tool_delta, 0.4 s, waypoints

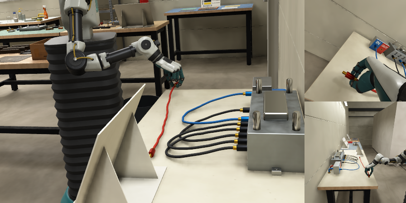R 66 463 1748, 9 99 13, 94 -4 -34, 12, tips 16 32 124, 23 60 125, 7 56 125, -10 41 60, -21 40 55. Base. Camera 521, -3 29 96, 100 9 0

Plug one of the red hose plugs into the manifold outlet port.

R500516479497498544489t502526490i498488496m499488494r499501497l500501497 B500500500
